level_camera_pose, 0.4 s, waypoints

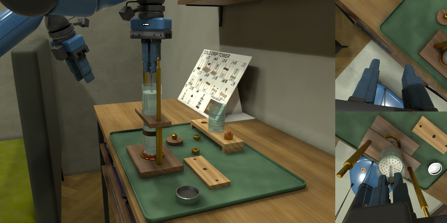R -42 101 746, 0 100 0, 90 0 -43, 11. L -247 140 834, 26 91 32, 78 0 -63, 36. Base. Camera 378, 0 29 96, 100 0 0
R490525436500600500590500457011 L438535458526591532578500437036 B500500500

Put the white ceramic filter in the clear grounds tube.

R490532436500600500590500457000
